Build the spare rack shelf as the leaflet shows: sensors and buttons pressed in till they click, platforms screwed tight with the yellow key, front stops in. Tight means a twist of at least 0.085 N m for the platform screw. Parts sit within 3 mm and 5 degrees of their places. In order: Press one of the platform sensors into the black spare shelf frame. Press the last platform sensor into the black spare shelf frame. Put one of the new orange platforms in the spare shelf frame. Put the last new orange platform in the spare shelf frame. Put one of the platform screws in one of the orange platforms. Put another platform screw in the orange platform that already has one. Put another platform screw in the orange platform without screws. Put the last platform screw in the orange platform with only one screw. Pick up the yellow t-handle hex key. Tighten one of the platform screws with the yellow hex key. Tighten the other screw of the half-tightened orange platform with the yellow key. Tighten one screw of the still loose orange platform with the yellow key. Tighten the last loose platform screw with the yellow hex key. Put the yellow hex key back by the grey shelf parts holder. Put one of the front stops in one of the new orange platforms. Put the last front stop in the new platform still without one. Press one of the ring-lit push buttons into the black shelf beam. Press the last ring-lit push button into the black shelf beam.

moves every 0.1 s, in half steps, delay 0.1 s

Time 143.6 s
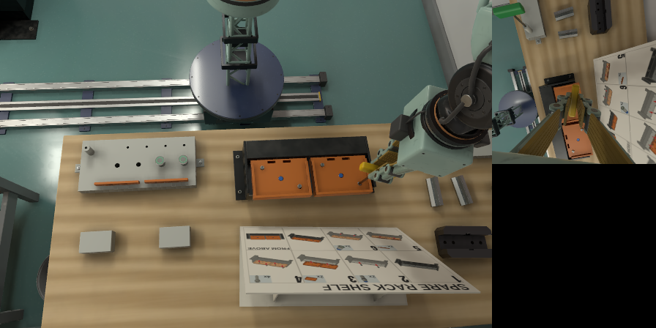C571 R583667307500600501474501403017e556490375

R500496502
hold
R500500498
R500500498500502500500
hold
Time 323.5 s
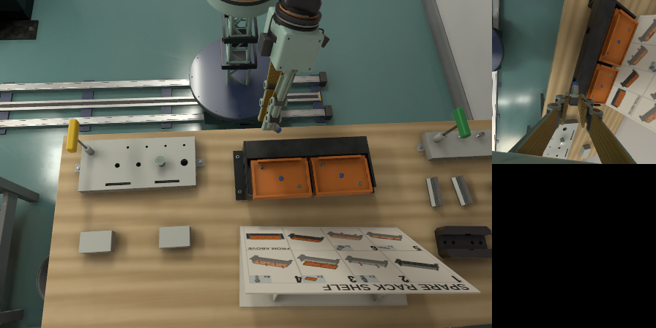C571 R526679344487590459513461409024e538485374

R595500528487554480500
R589502527482548481500
R587504529480544483500
R587506529480542485500
R583514526478540487500
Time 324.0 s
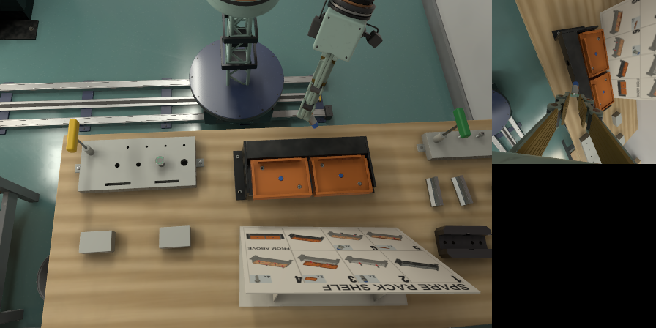C571 R550679352483588455461452421024e568487384

R581522524476538486500
R568532520471538488500
R548544515469540489500
R527558508469540489500
R510570503469538493500
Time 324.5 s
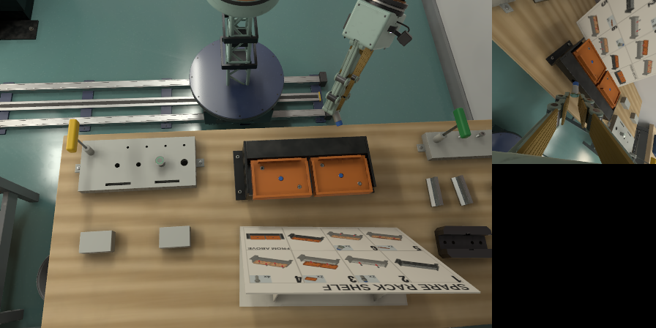C571 R568686358474579444431444453024e601502393

R503564496467534493500
R500550488465530493500
R500530484471522494500
R499514490482512497500
R499504496
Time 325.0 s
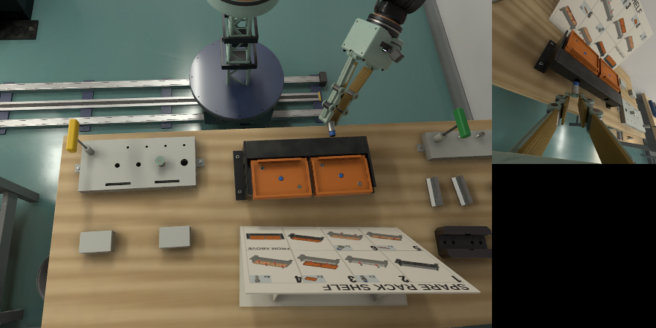C571 R570700356462564434419443491024e624531394

R500500500498500500500
hold
hold
hold
hold
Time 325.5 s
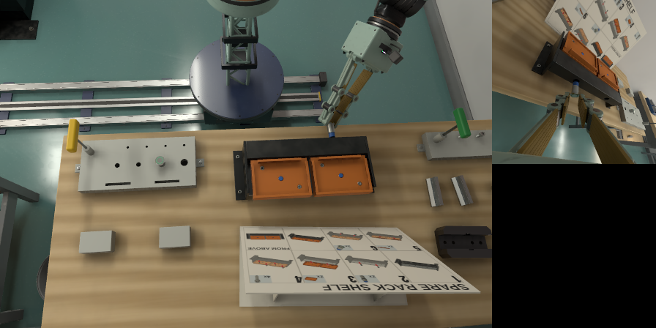C571 R570700356461562433418443495024e626533395

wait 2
R500500498
R499500494
R499500490
R500498488
R501498490
R501500492
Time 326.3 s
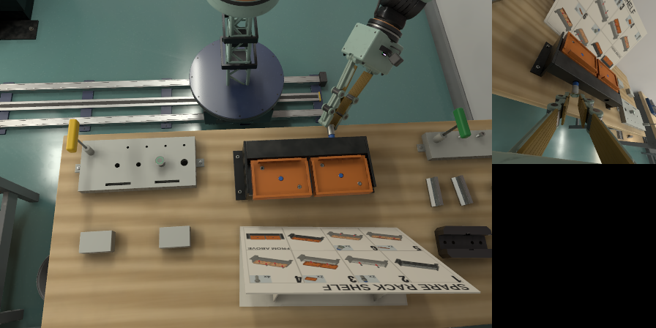C571 R570700354460562433418442495024e624533393

R501500492
R499500490
R500500488
R500500488
R502500488
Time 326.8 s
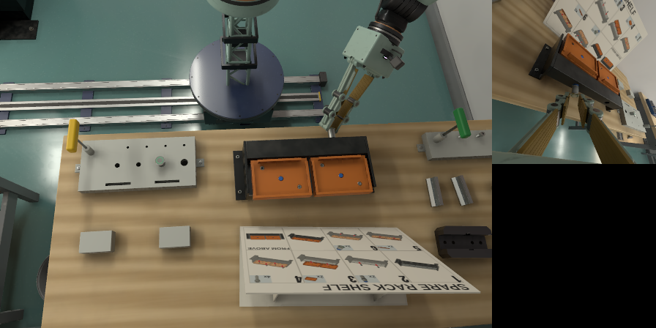C571 R570700352460562433418443495024e623532392

R502500488
R502500488
R502500488
R502500488
R500500488
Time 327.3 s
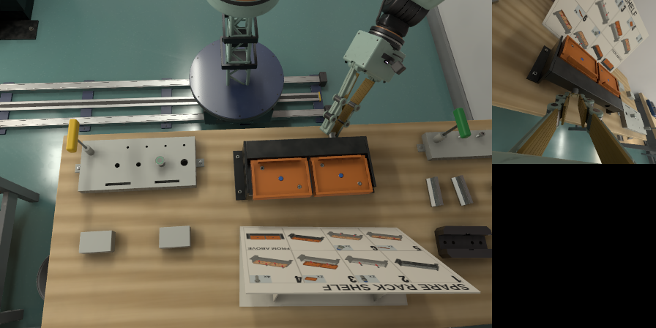C571 R570700349460562433418442495024e621532390

R499500490
hold
hold
hold
R500500502500500500515
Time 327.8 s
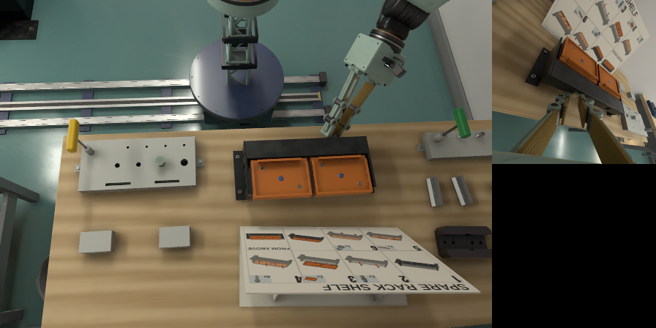C571 R570700347461563433418443495024e620531389

R500500500500500500507
hold
hold
hold
R500500502
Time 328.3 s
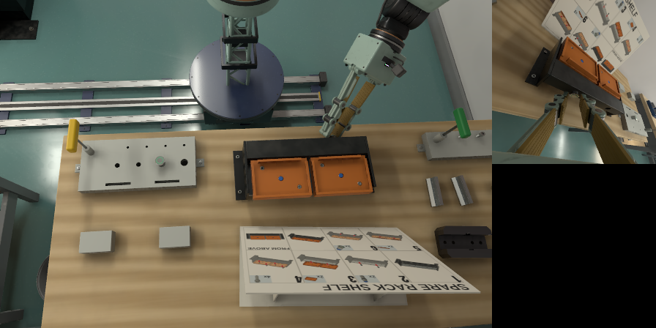C571 R570700347461562433418443495031e620531389

R499500504
R498500512
R499500518500500500469
R500502514
R499504504
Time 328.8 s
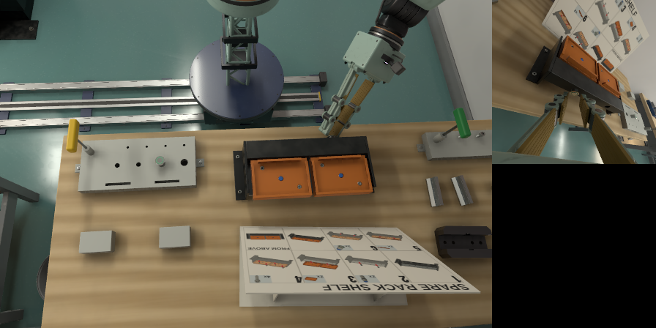C571 R570700349461563433418443494031e621532390

hold
hold
hold
hold
hold
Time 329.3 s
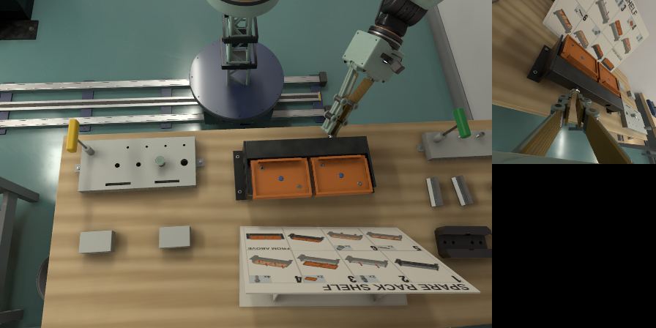C571 R570701349461562433418443495005e621532390

hold
R500500498
R501500494
R501500492
R499500490
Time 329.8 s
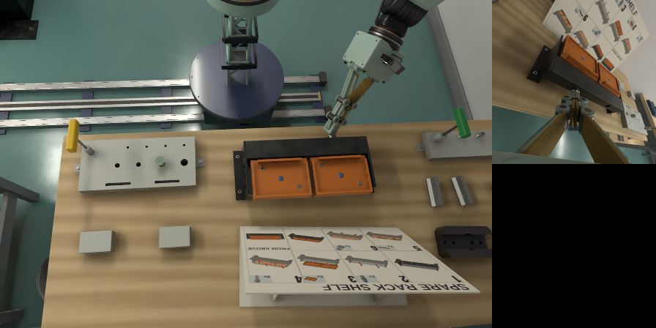C571 R570701349461562433418443494000e621532390

R499500490
R499500490
R501500492
R501500492
R501500490
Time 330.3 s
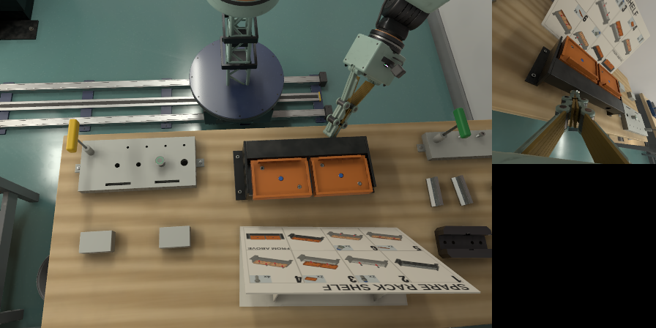C571 R570701347460563433418443495000e620532389

hold
hold
R500500500
R499500508498500500507
R500496514
R499490518502498502508
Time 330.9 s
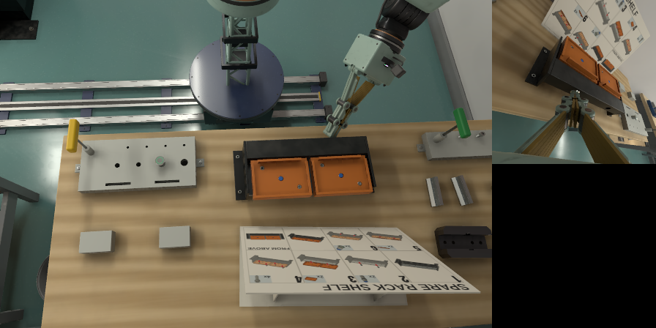C571 R570701347461563433418443495000e620532389

R500474512511486506500
R499458506521474511503
R492448501528464514500
R482448495530458518504
R453458489531458521500
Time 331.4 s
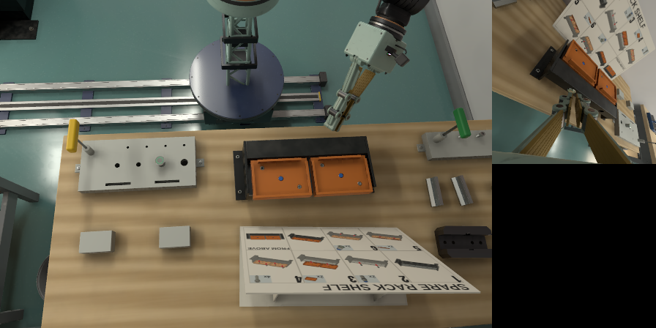C571 R570693350467567434425439475008e613520390

R425470485531460521500
R406480480531462521500
R400488480529462520505
R402494480527460520500
R402498480525460520500
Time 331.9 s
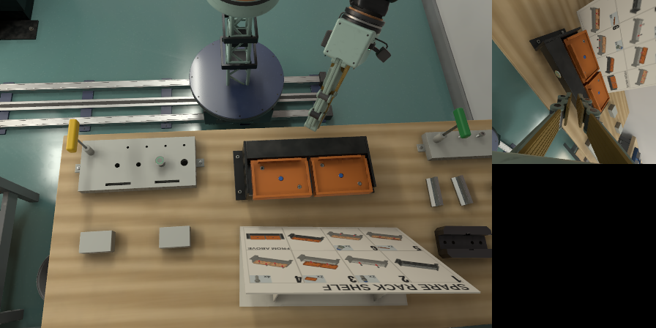C571 R552686346475578443453439436017e583503378

R404498480522460517503
R406498482520458517500
R408500481520456517504
R410500481518456517500
R410500483514454516500
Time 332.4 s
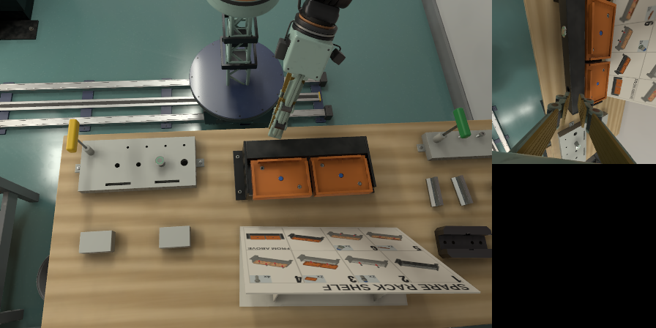C571 R527685341481585451493449414024e548497367

R408500483512452518503
R404500480507450521500
R402498480503448523503
R400500480501446522500
R400500479499446524503
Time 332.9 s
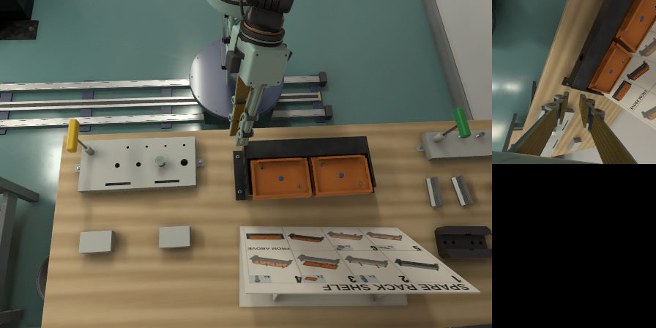C571 R503685335487587452539460417030e515495362

R400500480495448523500
R402500480490452525500
R400500480486454526500
R400502479484456528500
R398506479482458528505
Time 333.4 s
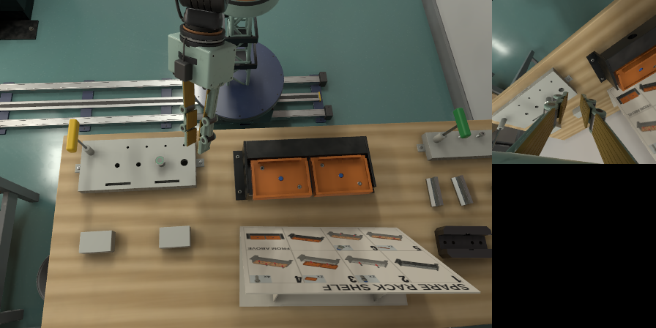C571 R478685330492582443580471447033e481499362

R404508480480458527500
R416514482480458527500
R445522488480458525500
R473530494480460523500
R492536497481464521500
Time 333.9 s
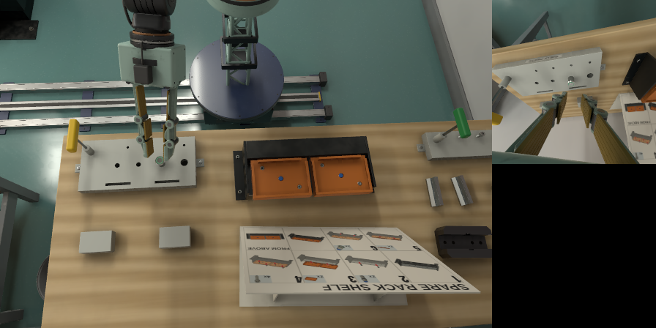C571 R456688325498571430598488485038e448512365

R500536498484472516505
R502524500489482508500
R502510500
R502502500498498500497
R502502498
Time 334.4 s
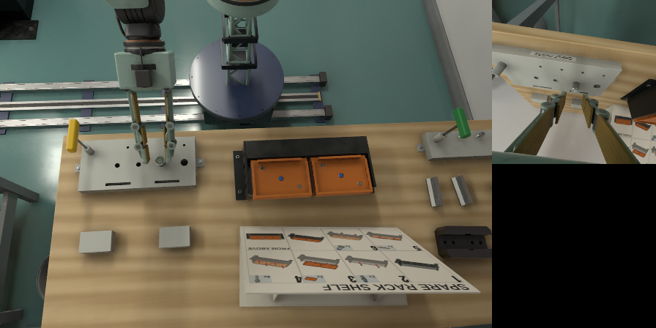C571 R454695325505564423600500507043e434527363

hold
hold
hold
hold
hold
